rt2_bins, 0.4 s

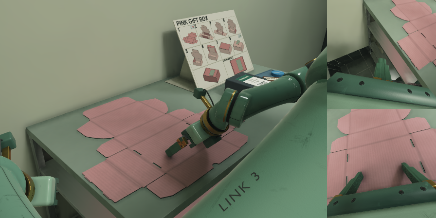R 485 15 839, 65 1 -76, 2 -100 0, 110. L 533 398 867, 54 -45 -71, -64 -77 0, 0. Base. Camera 42 533 1290, 64 -62 -45, -70 -72 1

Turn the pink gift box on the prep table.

0 122 124 127 128 129 153 0 128 128 128 128 128 128 255 128 128 128
